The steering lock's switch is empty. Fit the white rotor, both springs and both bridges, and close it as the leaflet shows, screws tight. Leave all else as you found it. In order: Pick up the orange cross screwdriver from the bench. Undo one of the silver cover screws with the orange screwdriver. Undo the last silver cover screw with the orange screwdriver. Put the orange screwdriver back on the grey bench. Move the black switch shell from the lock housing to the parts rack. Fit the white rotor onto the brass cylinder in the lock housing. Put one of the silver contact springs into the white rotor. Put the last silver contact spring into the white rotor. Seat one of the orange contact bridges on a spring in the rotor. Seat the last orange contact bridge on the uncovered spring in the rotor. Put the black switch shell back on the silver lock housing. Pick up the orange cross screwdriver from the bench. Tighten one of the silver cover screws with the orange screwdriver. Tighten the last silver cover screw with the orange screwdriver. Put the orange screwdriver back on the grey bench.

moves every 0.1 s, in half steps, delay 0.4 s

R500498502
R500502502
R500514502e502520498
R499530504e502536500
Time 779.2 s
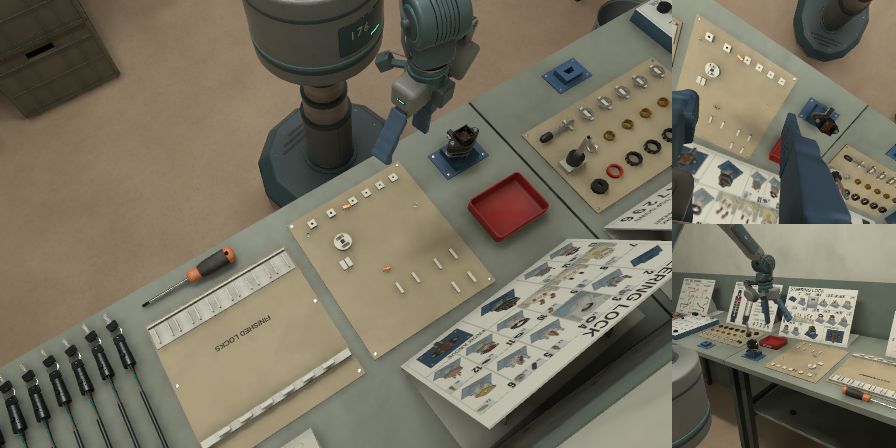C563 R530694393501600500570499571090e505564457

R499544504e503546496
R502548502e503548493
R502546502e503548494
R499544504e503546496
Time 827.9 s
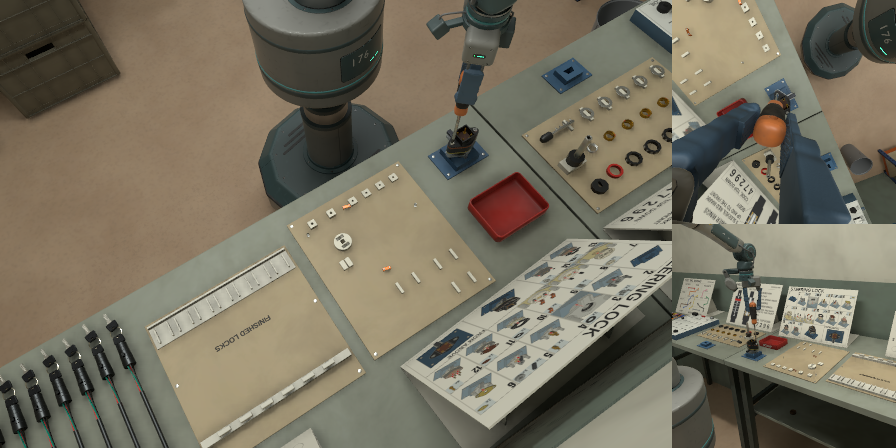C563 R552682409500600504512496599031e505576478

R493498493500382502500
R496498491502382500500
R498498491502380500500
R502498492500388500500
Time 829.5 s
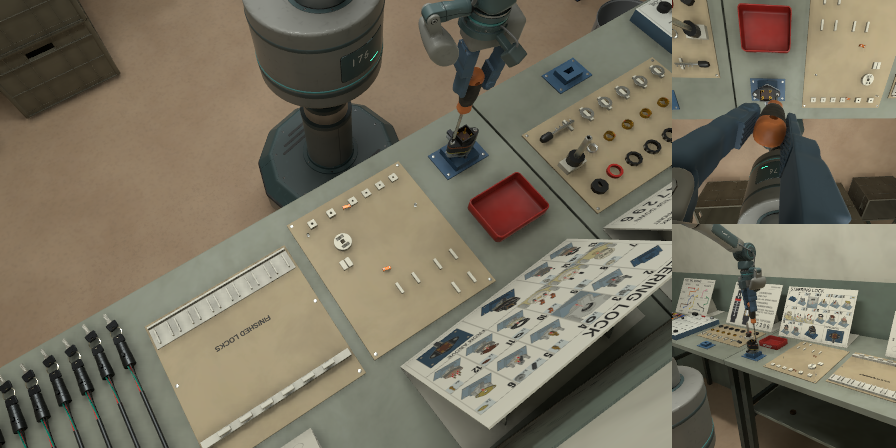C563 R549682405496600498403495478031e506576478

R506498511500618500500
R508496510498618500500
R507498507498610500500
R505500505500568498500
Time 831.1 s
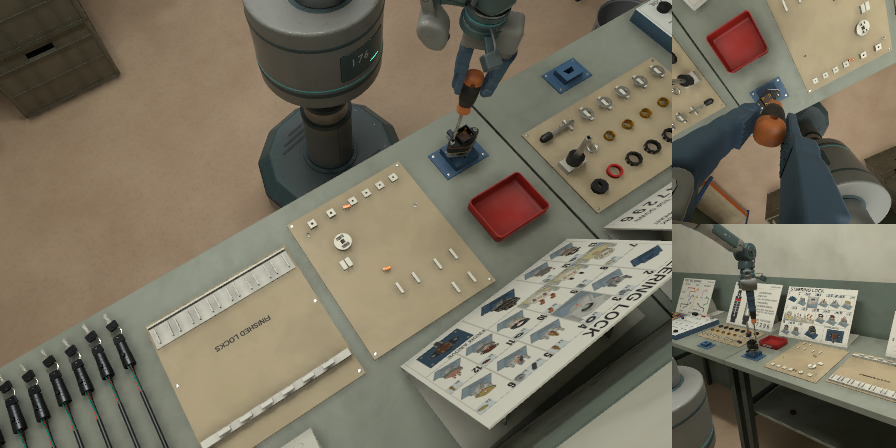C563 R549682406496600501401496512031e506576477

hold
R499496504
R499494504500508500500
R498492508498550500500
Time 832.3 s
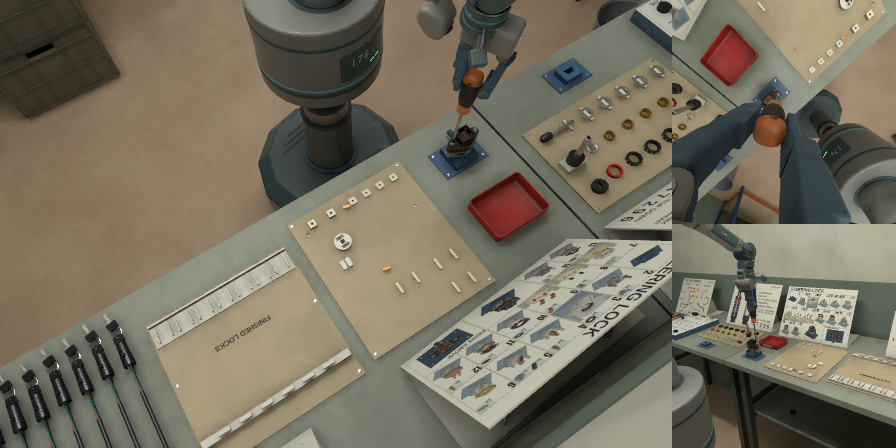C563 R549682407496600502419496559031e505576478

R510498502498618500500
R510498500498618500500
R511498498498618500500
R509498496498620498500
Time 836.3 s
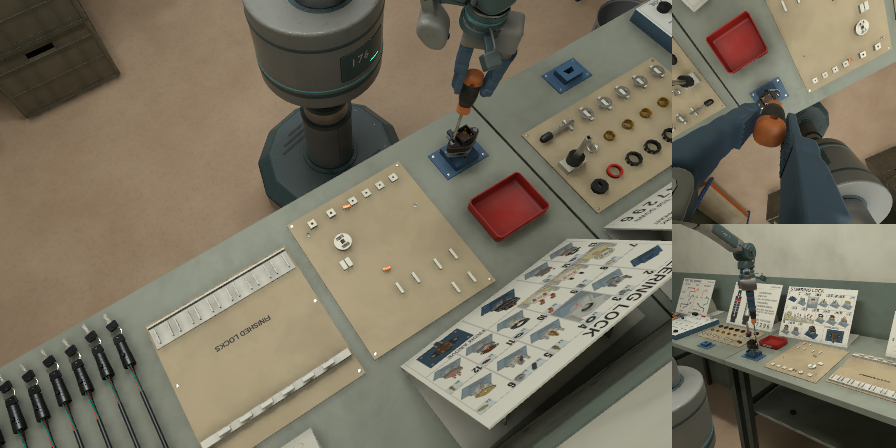C563 R549682406496600500401496513031e506576478

R500498502500500500500
hold
hold
R499488504
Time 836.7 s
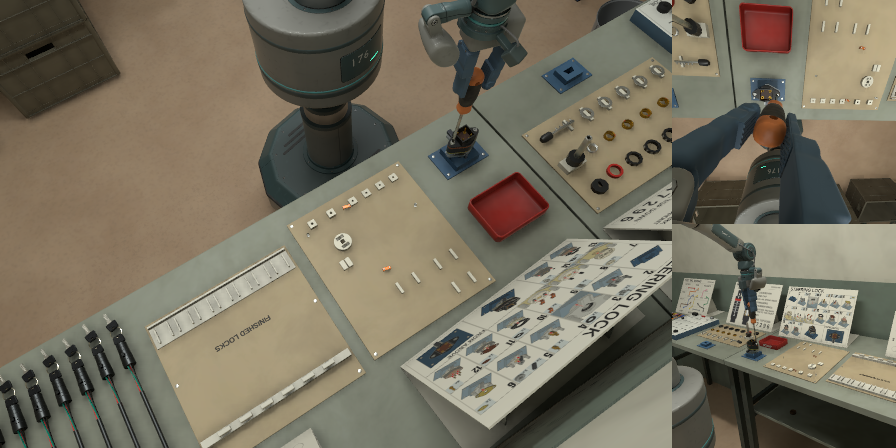C563 R549682405496600498404496471031e505576478

R499478506500508500500
R500474510498548500500
R501480516498590500500
R506488522498608500500
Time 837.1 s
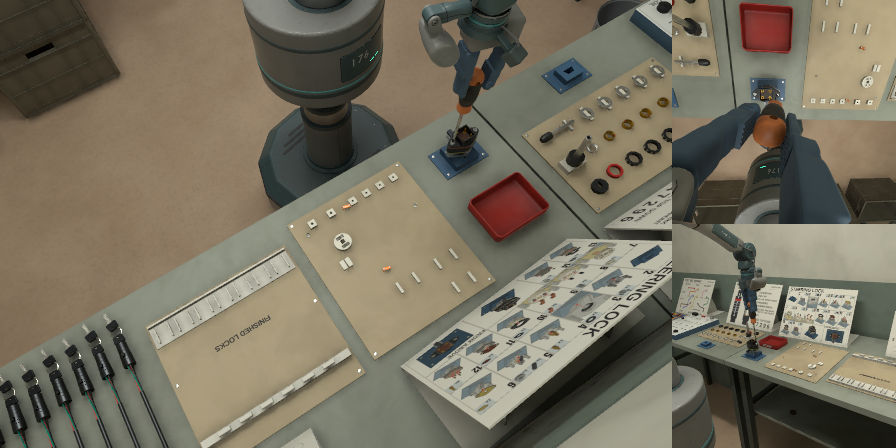C563 R549682405496600498404495471031e506576478

R512496523500610498500
R514498523500610498500
R516498521500610500500
R519496520500612500500
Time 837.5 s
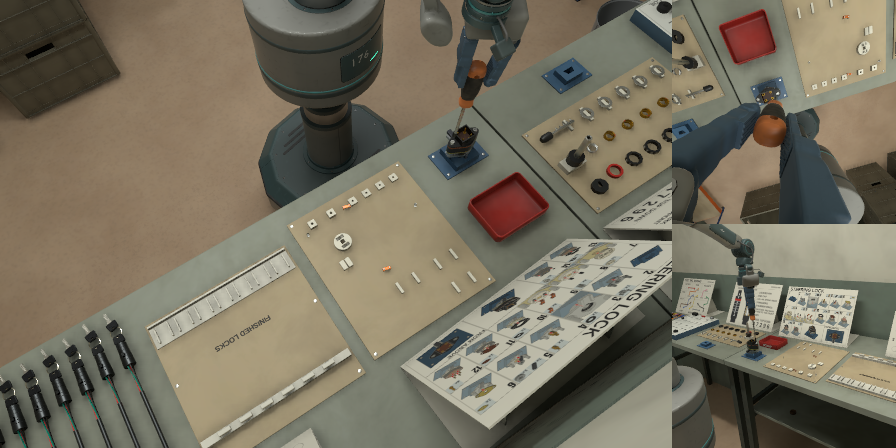C563 R549678407495600499401496516031e505575480

R521496518498612498500
R519498516498612498500
R519498516498610498500
R520496512500610498500
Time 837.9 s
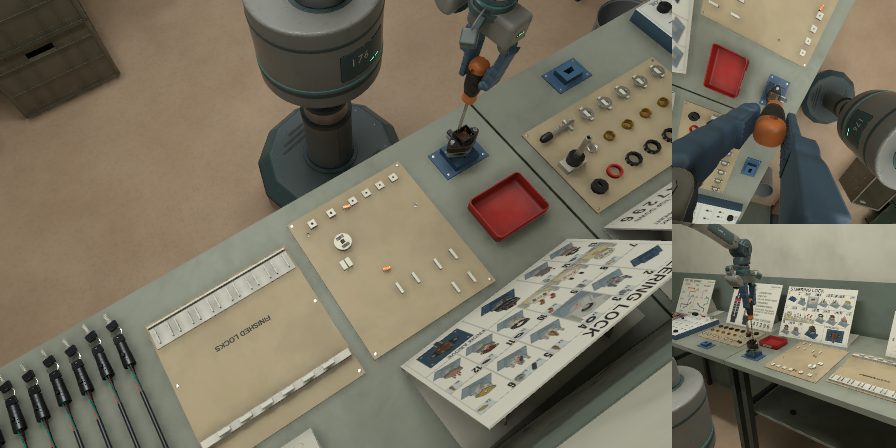C563 R553678412497600503445495583031e505575481

R520496510498612500500
R521496508498612500500
R519498508498612498500
R513498507498612498500
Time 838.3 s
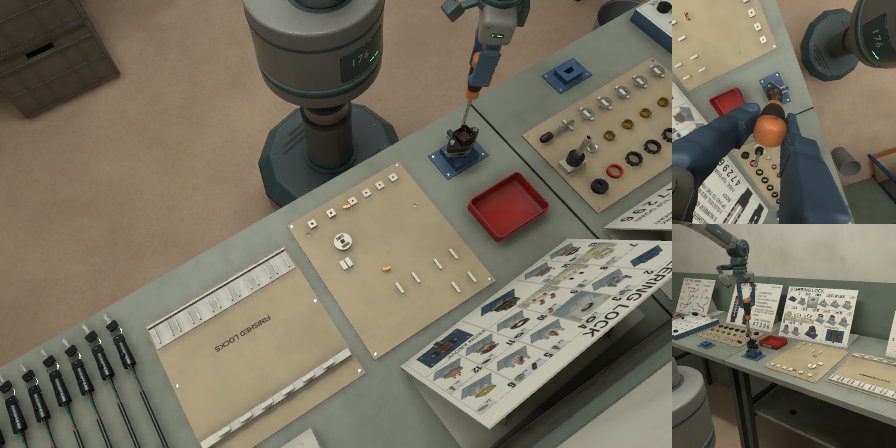C563 R557678415500600504525496597031e506575482

R509498506498610498500
R505496507498610498500
R503496507498612500500
R501498506498612500500
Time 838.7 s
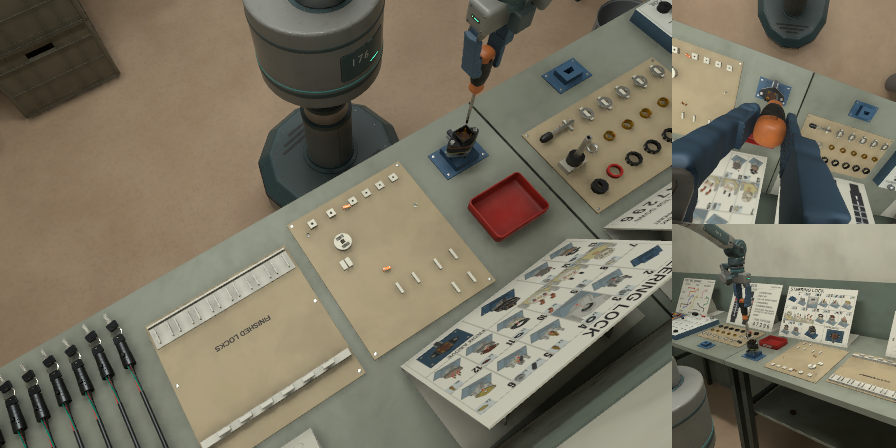C563 R562678416503600502589496546031e506574483

R499500506498612500500
R497498507498610500500
R496496511498610498500
R493498513498612498500
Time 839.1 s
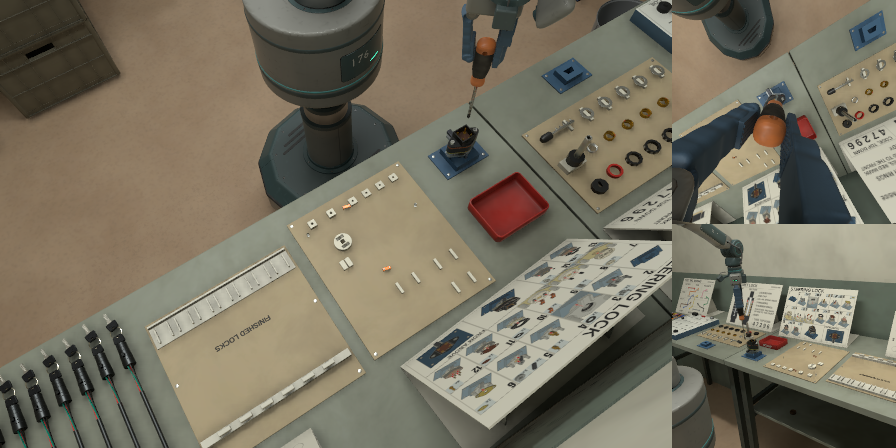C563 R563678417504600499593496465031e506574484

R493498513500604500500
R497498507500566500500
hold
hold
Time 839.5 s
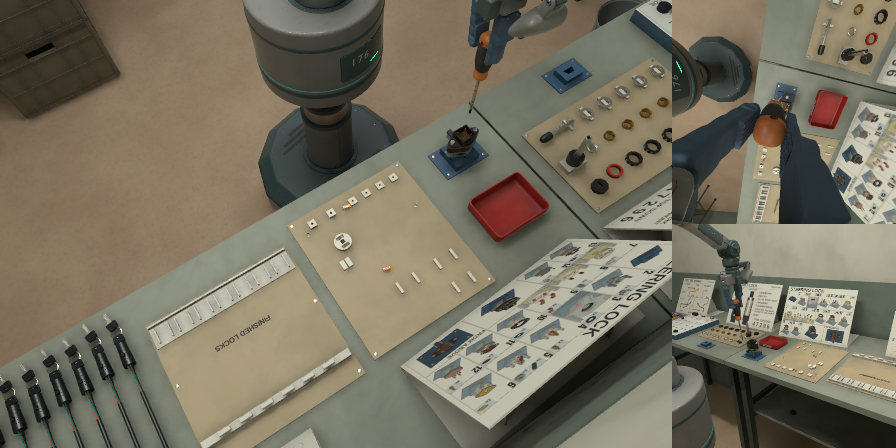C563 R562678419502600496536495407031e505573486

R498496502500500500500
hold
hold
hold
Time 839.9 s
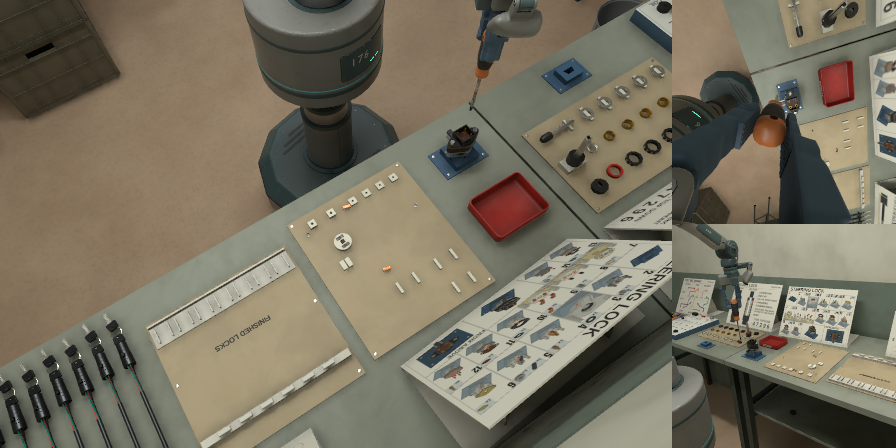C563 R562678420500600495498495400031e505573487

hold
hold
hold
hold
R498498502
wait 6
R502500488500502500500
R505504472
R507508463
R507508465
R506508477
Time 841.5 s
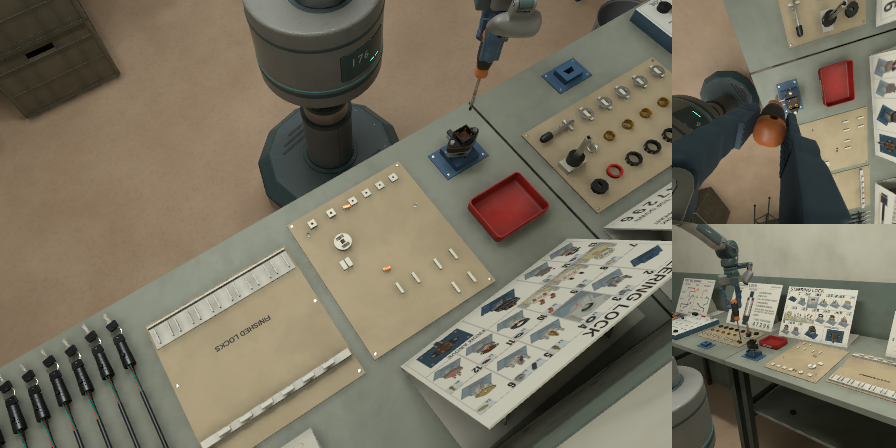C563 R562678419500600495497496400031e505573487

R502508490
hold
hold
hold
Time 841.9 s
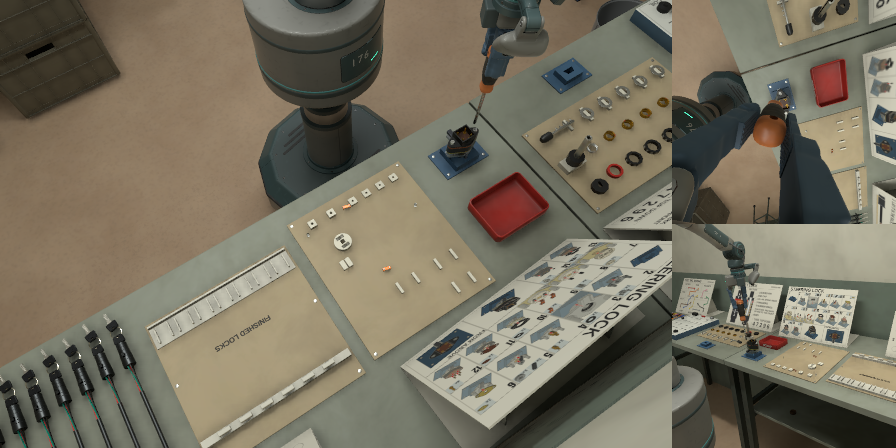C563 R564680412500600496497496400031e508575481

R500500502
R500504502
R500508502
R500508502
R498506502
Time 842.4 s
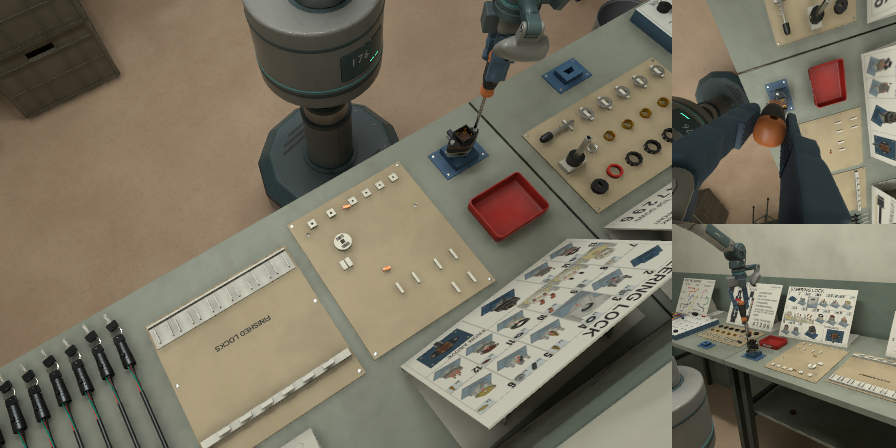C563 R564681411500600495497496400031e509576480

R498496502
hold
hold
hold
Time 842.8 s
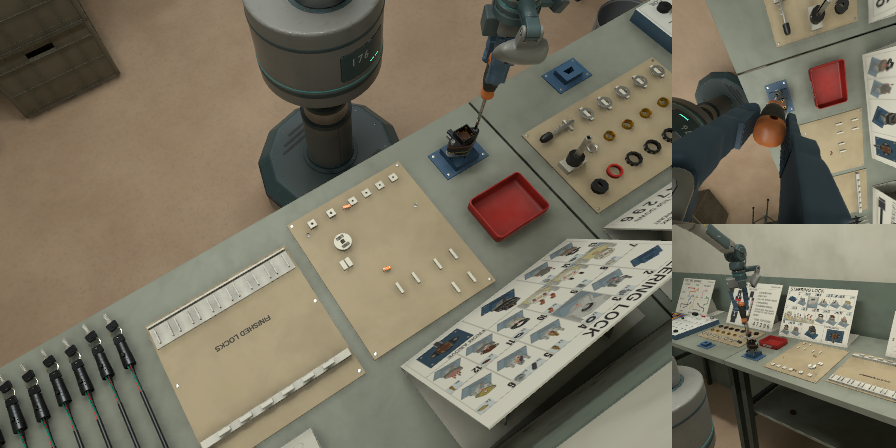C563 R564683411501600496497496400031e510576480

hold
hold
R500500502
R500504502500492500500
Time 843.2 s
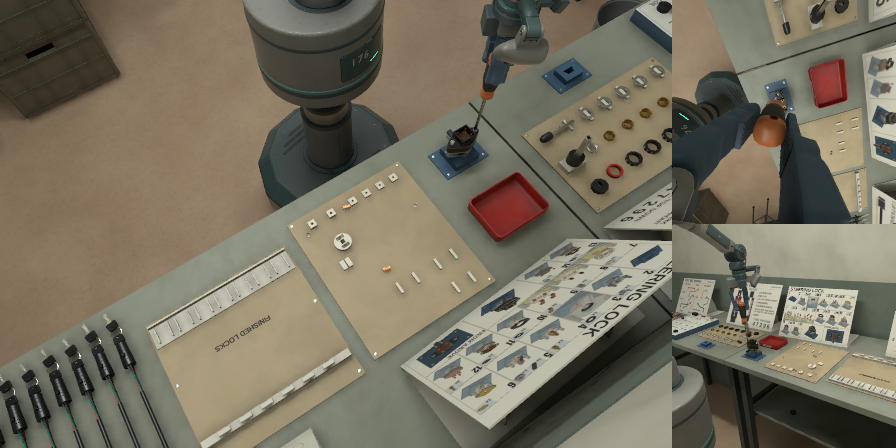C563 R564683411500600496497496400031e510576480

R504504503502452500500
R505504505502410500500
R507504507500390502500
R506502509500386502500
R506502511502384500500
R504502511502384500500
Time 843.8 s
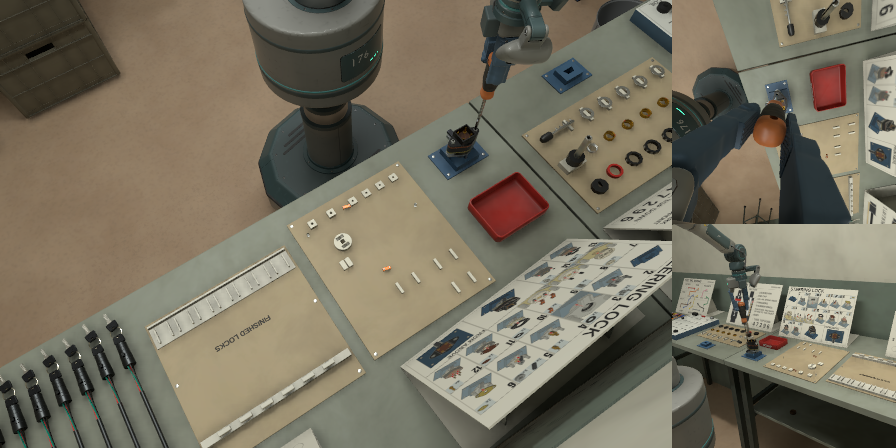C563 R564683411501600496511496401031e510576479

R500502512502384500500
R499502514502386500500
R495500513502386500500
R493500513502386502500
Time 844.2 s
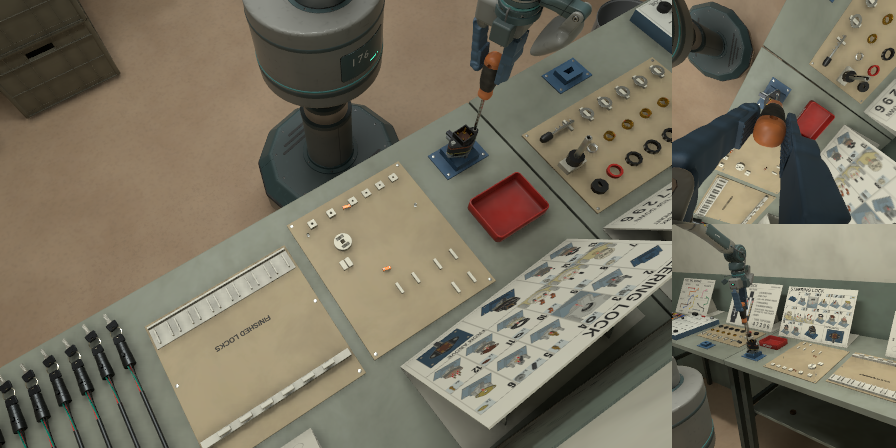C563 R566683412504600498581496442031e510576479

R492500511502386502500
R490500510502384502500
R488500508502384502500
R487500506502386502500
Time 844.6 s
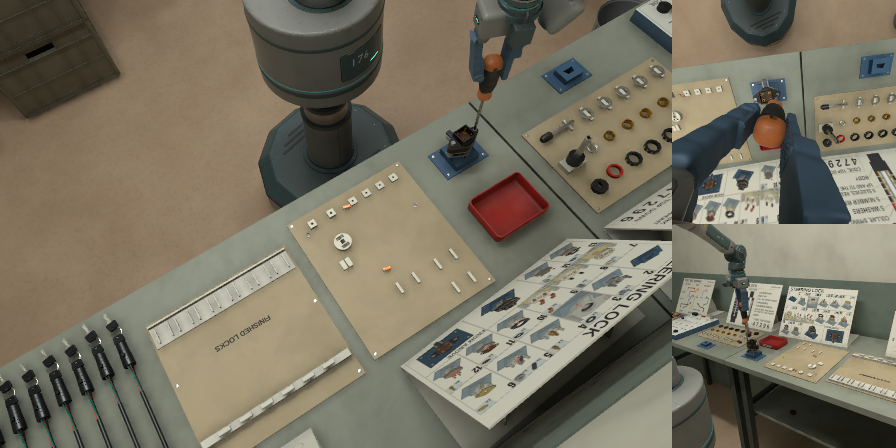C563 R566683415504600501597495524031e510576480

R487500502502386502500
R486500499500386502500
R486500497500386502500
R489500496500384502500
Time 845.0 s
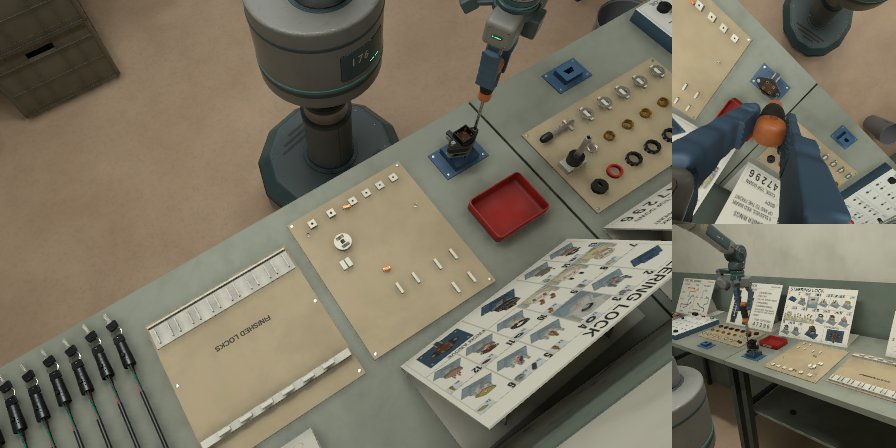C563 R565683416502600504545495589031e510576480

R491500494500384502500
R491500492500386502500
R494500491500386500500
R496500489500386500500
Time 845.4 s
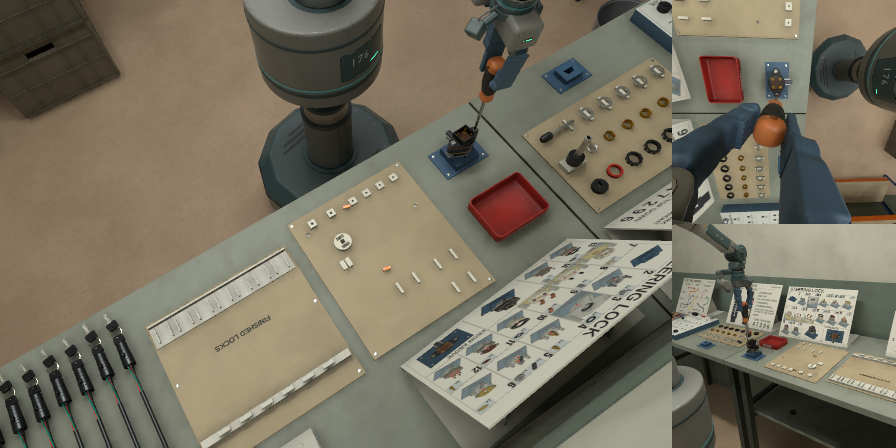C563 R562683416499600504463495593031e510576479

R500500490500386500500
R502500492498392500500
R501500496498432500500
R500500500498476500500
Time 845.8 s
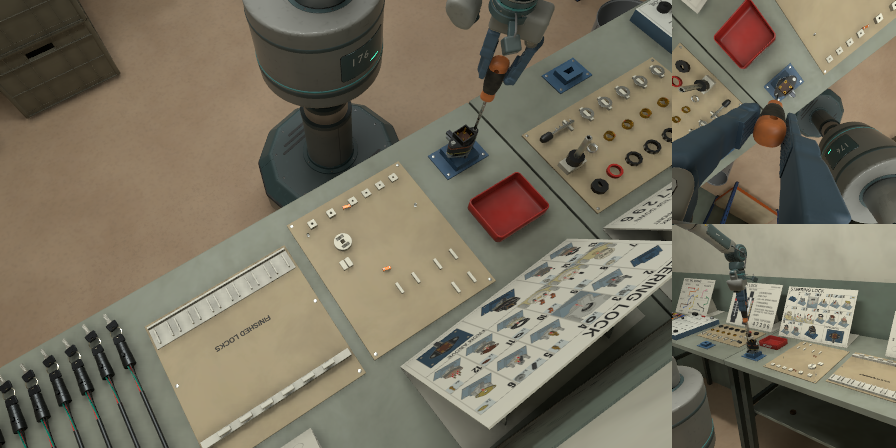C563 R561683414496600502405496532031e510576479

hold
hold
R498496502
R498494502500508500500
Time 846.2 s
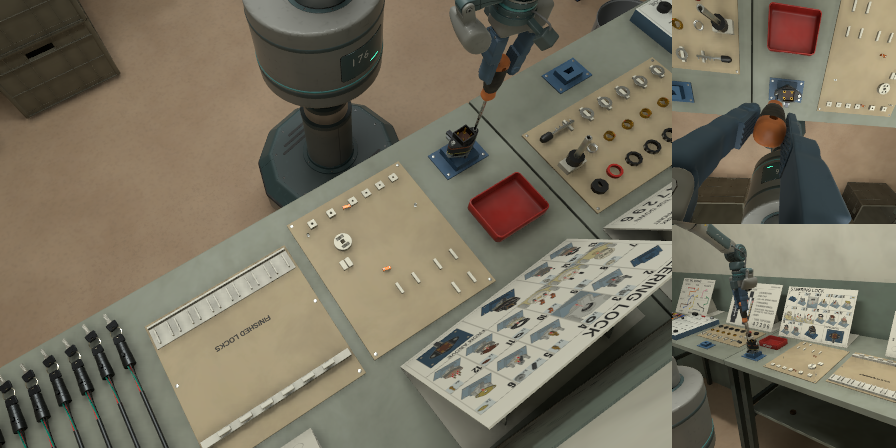C563 R561683412496600498407496463031e510576479

R495494505498550500500
R496494509498594500500
R497496514498614500500
R499498514498618500500
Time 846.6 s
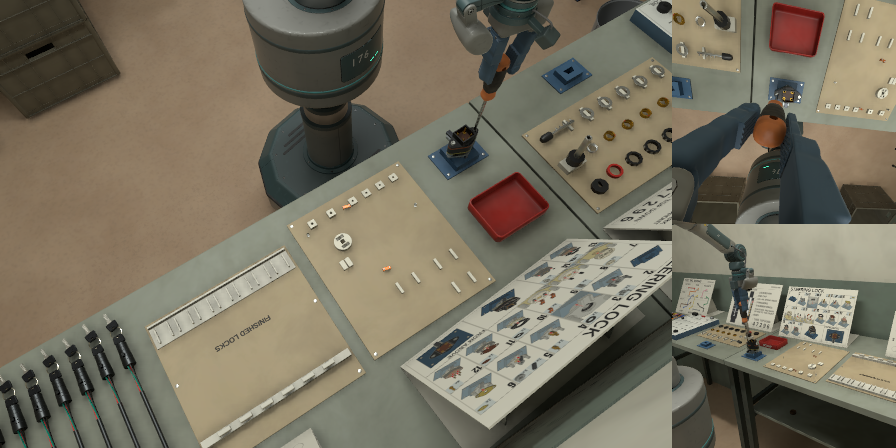C563 R561683412496600498408496462031e510576479

R502498513500618500500
R504498511500618500500
R507498507500620500500
R509498508498620500500
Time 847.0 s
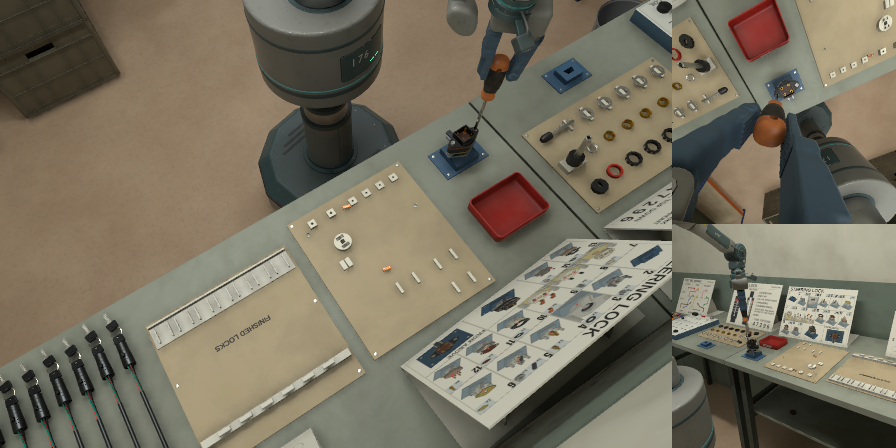C563 R561682414496600501404496529031e509576480

R509498506498618500500
R509498504498618500500
R510498500498620500500
R509498498500620500500
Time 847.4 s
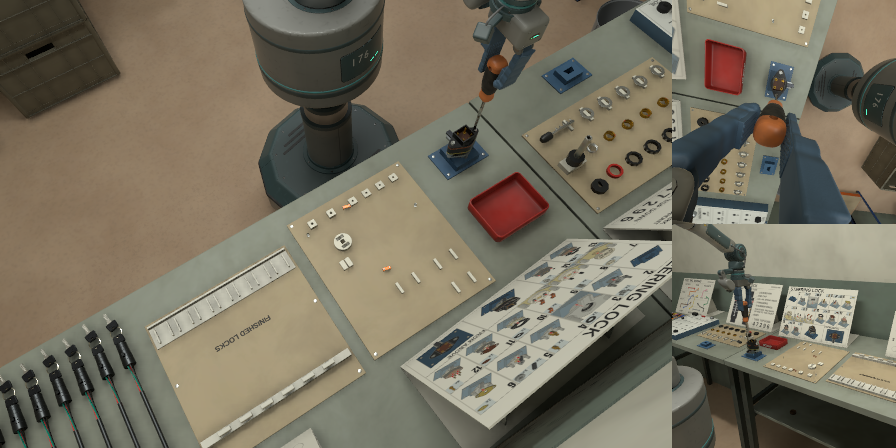C563 R562682416498600504463495593031e510576480

R507498495500618500500
R505498495498618500500
R505498495498620500500
R503498493498620500500
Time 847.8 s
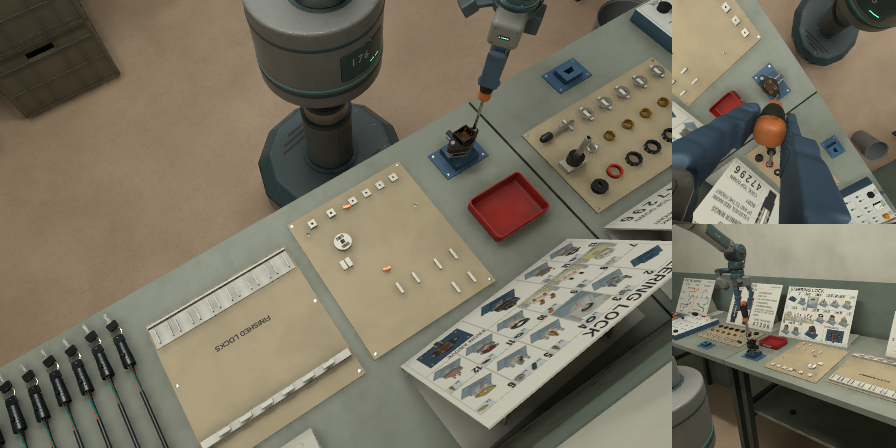C563 R565682416501600504549496587031e510576480

R500498492498618498500
R498498491498618498500
R496498491498620498500
R493498493500620500500
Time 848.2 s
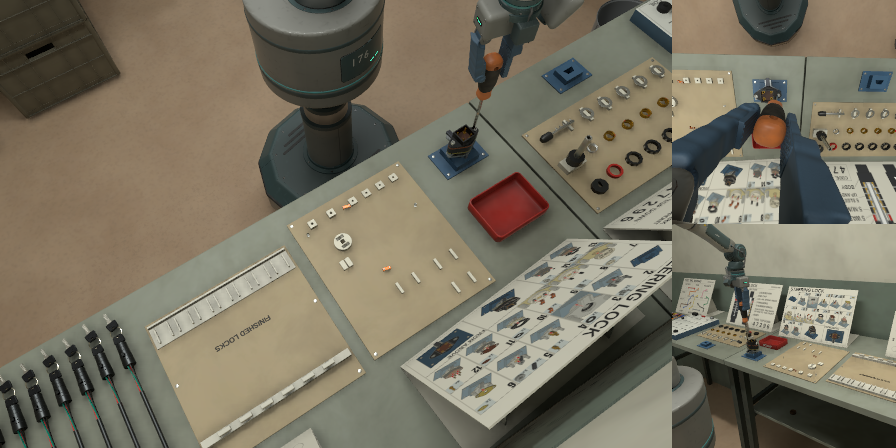C563 R566682414503600501599497516031e510576480

R491498494500618500500
R491498496498610500500
R492500498498570500500
R498502502500516500500
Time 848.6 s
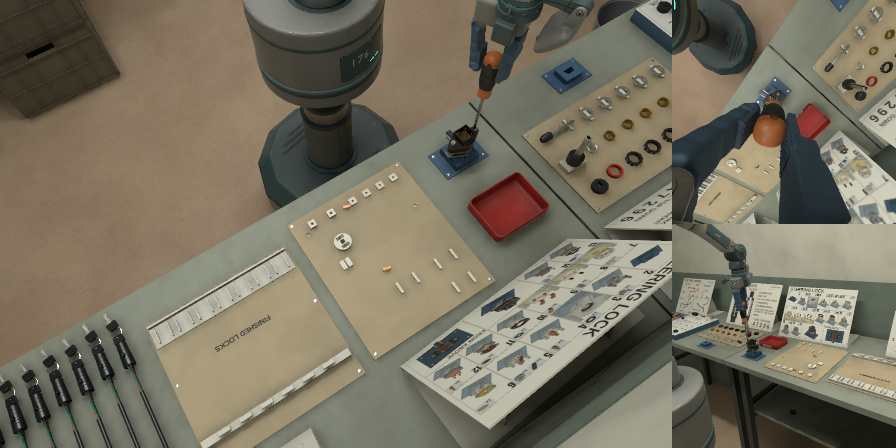C563 R566682412503600498574496433031e510576480

R503502505500454500500
R507500507502406502500
R506500509502384502500
R504500511502380500500
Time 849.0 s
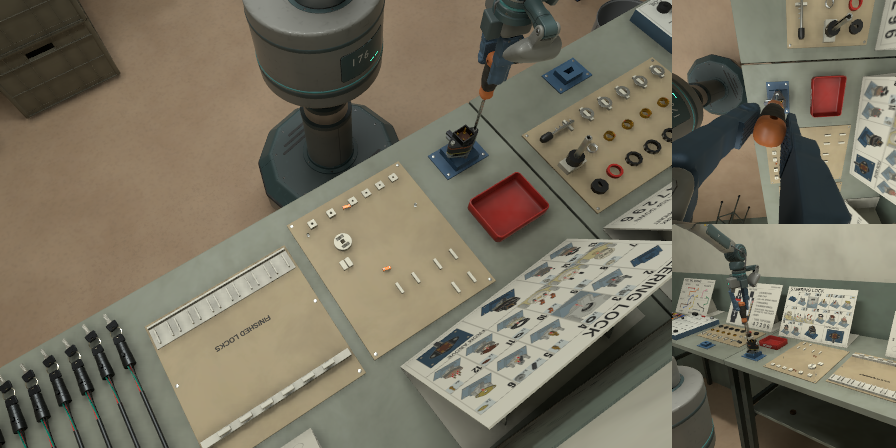C563 R564683411502600496520496402031e510576480

R502500513502382500500
R499500514502382502500
R497500514502380502500
R495500513502380502500
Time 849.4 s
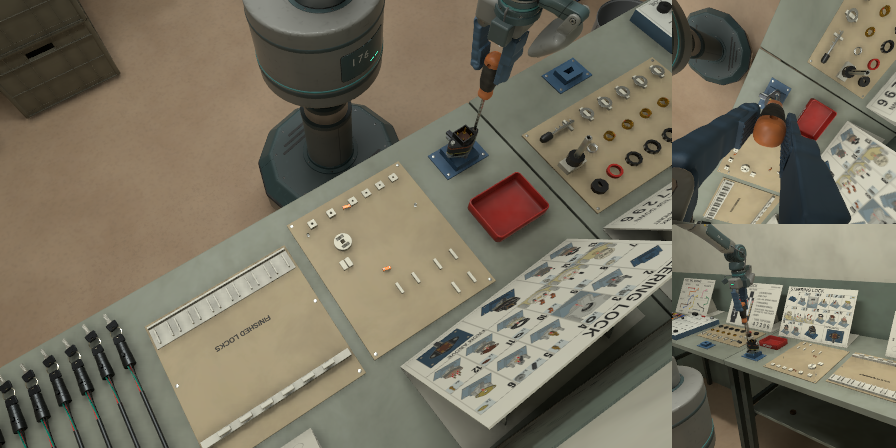C563 R566683412504600498578496437031e510576480

R491500513502380502500
R490500510502380502500
R488500508502382502500
R487500506501382504500
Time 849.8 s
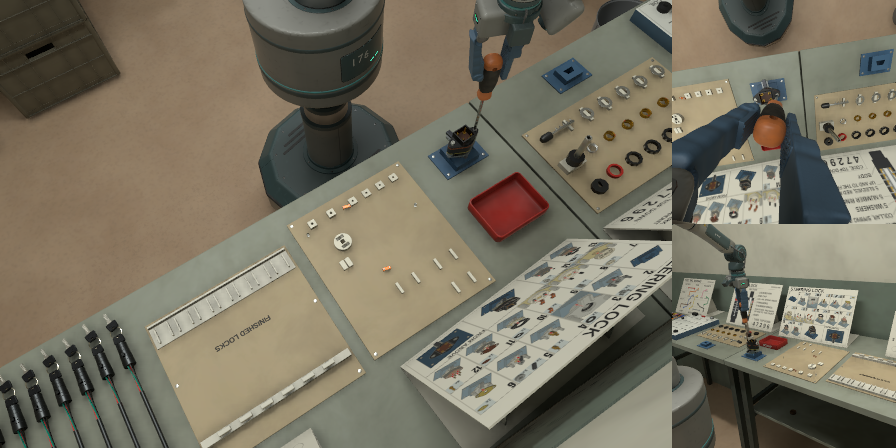C563 R566683414505600501598495521031e509576480

R485500503502380502500
R485500501502380502500
R486500499500382502500
R488500498500382502500
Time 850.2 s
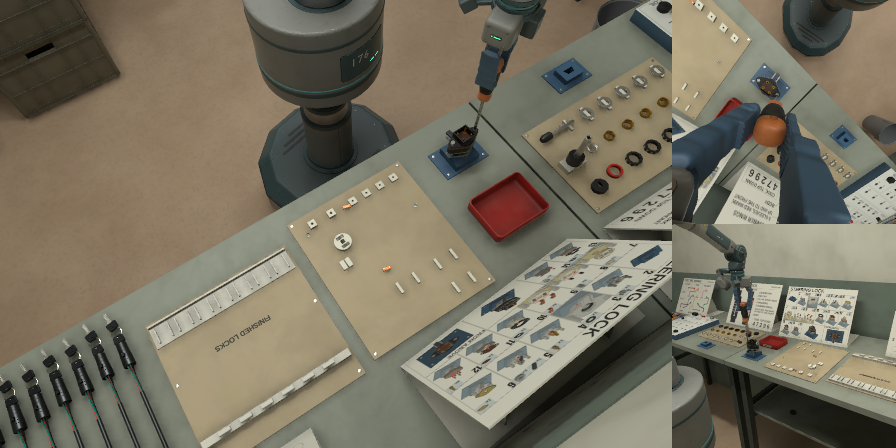C563 R565683416502600504545495589031e509576480

R489500494500380502500
R491500492500380502500
R494500491500380502500
R496500491500382502500
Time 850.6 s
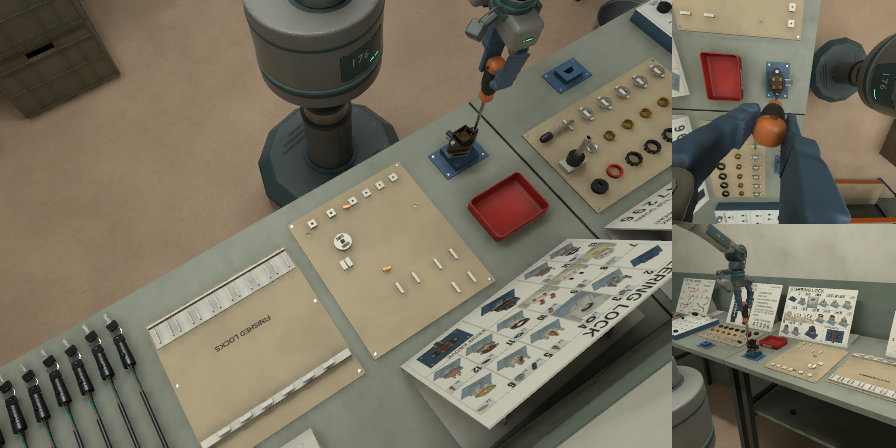C563 R562683416499600504458496591031e510576479

R498500489500382502500
R500500492500388502500
R501500496500430502500
R498500500500476500500
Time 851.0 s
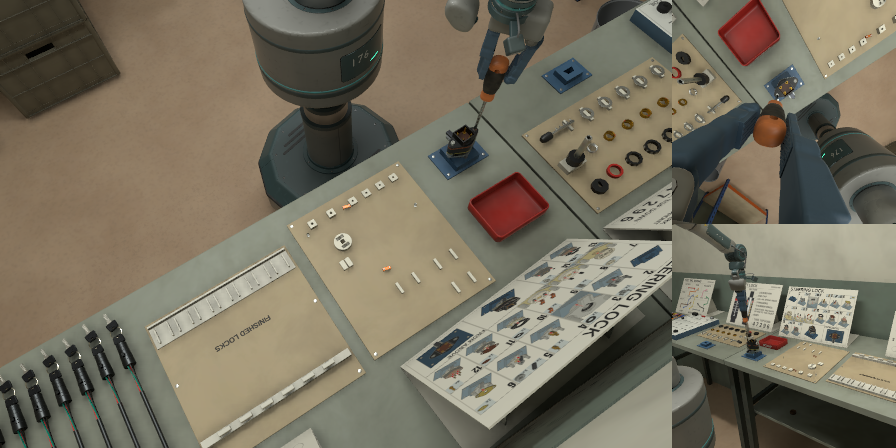C563 R561683414496600501403496524031e510576479

R498500502500496500500
hold
hold
R500496502
